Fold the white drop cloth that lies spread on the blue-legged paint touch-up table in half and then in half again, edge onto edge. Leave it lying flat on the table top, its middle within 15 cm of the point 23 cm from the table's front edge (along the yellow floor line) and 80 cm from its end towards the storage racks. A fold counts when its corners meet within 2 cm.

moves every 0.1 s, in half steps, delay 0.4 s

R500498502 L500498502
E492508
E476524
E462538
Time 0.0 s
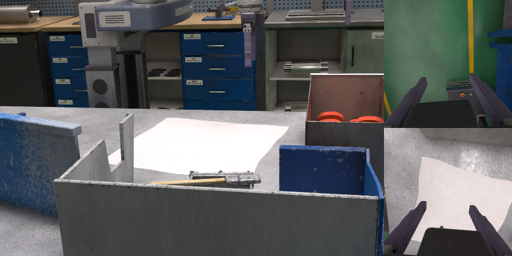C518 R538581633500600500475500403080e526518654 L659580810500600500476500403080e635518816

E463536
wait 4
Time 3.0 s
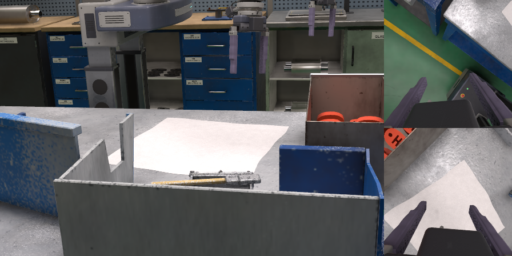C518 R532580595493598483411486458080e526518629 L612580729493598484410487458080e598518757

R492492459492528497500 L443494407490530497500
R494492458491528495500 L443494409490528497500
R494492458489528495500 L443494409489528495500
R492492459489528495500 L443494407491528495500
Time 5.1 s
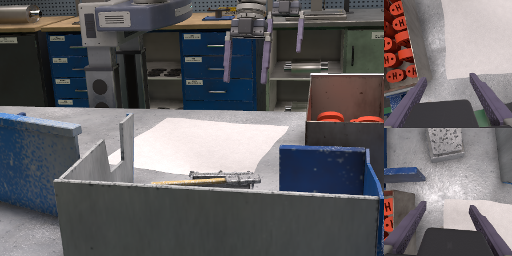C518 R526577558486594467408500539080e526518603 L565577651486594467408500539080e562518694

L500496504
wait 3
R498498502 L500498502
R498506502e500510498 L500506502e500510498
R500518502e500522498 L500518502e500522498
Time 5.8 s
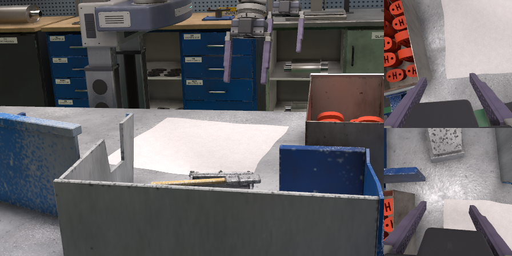C518 R526577558486594468408500539080e526518603 L565577651486594468408500539080e562518694

R500530502e500536498 L500532502e500536498
R500542502e500544496 L500544502e500544496
R500550502e497548494 L500552502e499548494
R500556502e497548490 L500558502e497548492
R500556502e497548492 L500556502e497548492
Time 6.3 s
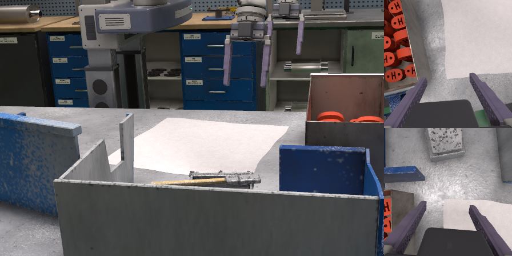C518 R526580559486594468408500539080e526520602 L565579651486594468408500539080e562520694

R500556502e497548494 L500556502e497548494
R500554502e500548496 L500554502e500548496
R498552502e500548498 L500554502e500548498
R498552502e500548498 L500554502e500548498
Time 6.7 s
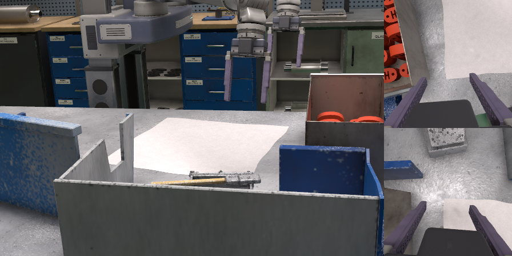C518 R526590559487594469408500539080e525529602 L565590651487594469408500539080e562529694

R500554502e500548496 L500556502e500548496
R500554502e500548496 L500554502e500548498
R500552502e500548498 L500552502e500548498
R500552502e500548498 L500554502e500548498
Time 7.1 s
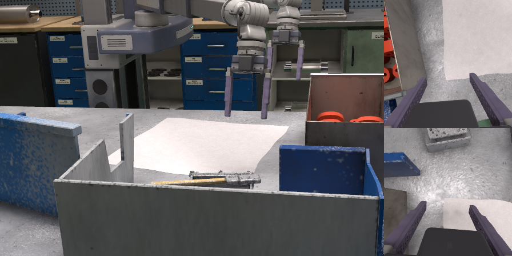C518 R526600559487594469408500539080e525539602 L565600651487594469408500539080e562539693

R500552502e500548498 L500554502e500548498
R500554502e500548496 L498554502e500548496
R500554502e500548496 L498556502e500548496
R500552502e500548498 L500554502e500548498
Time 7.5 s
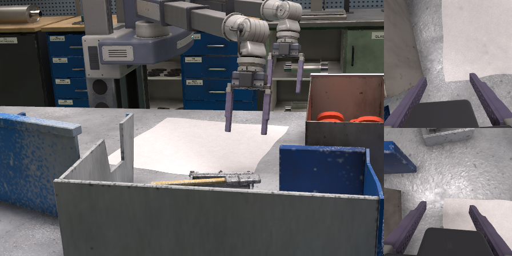C518 R526610559487594469408500539080e525549602 L565610651487594469408500539080e562549693

R500548502e500548500 L500550502e502548500
R500538502e502546504 L500540502e503546506
R500526502e502534504 L500528502e502534504
R500510502e500516500 L500512502e502516500
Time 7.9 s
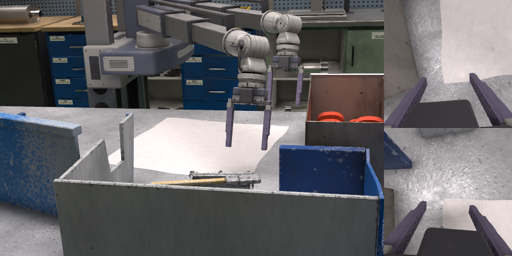C518 R526620559487594469408500539080e525559602 L565620651487594469408500539080e562559693

hold
hold
R503494494500502500500 L505496489
R507496487 L510496479500502500500
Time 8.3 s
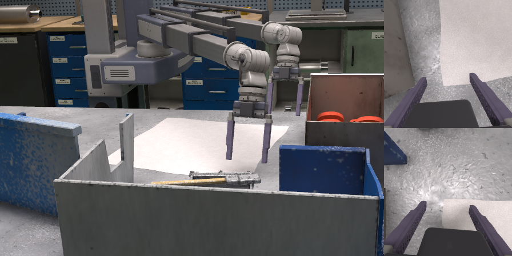C518 R526628559486594468408500539080e526568603 L565627651486594468408500539080e562568694

R507496487 L510498481
hold
L500496502
hold
